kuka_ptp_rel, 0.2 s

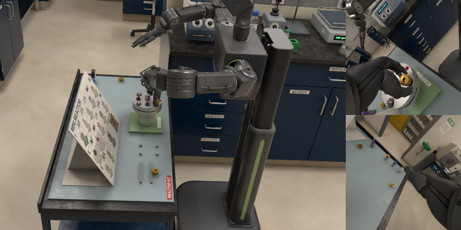R joints 94 99 -95 133 66 -60 39, 407 -370 209, 0 -1 -100, 100 1 0, 23, tips 46 87 62, 23 120 82, 4 126 89, -15 122 82, -33 103 72. L joints 111 38 -123 120 120 -34 -42, 378 40 166, 0 2 -100, 19 98 2, 31, tips 12 -18 104, 20 -61 106, 5 -61 105, -8 -35 48, -18 -34 44. Torso joints 730. Base. Camera 452 1534 1146, -8 -82 -57, -100 4 8

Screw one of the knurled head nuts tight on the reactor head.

R: PTP_REL {A1 -0.03, A2 0.04, A3 -0.04, A4 0.03, A5 -0.06, A6 0.06, A7 0.02}
L: PTP_REL {A1 14.58, A2 -12.00, A3 -17.55, A4 4.90, A5 -17.20, A6 20.57, A7 34.01}
L: GRIP(31.7)
L: SET_index({index_x 0.0, index_y 1.2, index_z 0.0})
L: SET_middle({middle_x 0.0, middle_y 1.0, middle_z 0.6})
L: SET_ring({ring_x 0.0, ring_y -1.0, ring_z -0.8})
L: SET_little({little_x -0.2, little_y 0.3, little_z 2.4})
